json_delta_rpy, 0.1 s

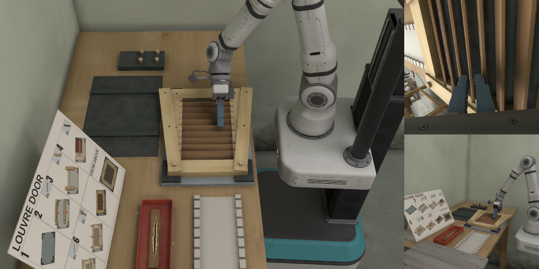R 370 99 43, -5 71 -71, 4 -70 -71, 10. Base. Camera 374 1135 1175, 3 -66 -75, -100 -5 0

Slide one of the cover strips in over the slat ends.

{"arm": {"position": {"x": 0.0, "y": -1.8, "z": 1.9}}}
